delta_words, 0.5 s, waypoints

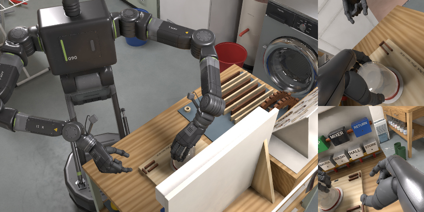R -140 1098 766, 80 57 18, 22 0 -98, 30, tips 15 16 124, 15 78 126, 7 44 74, -10 40 66, -21 39 60. L 71 1136 850, 0 100 0, 83 0 55, 78, tips 17 -3 125, 21 -96 125, 4 -97 125, -12 -92 121, -27 -90 109. Base. Camera 2107, -2 72 69, 100 2 0

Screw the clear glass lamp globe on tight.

R down 1 open 1t500500500i500501500m500500499r500500500l500500500 L right 5 down 1 near 4 cw 58 close 15t496485499i499508501m500505500r500503500l499497499 B500500500
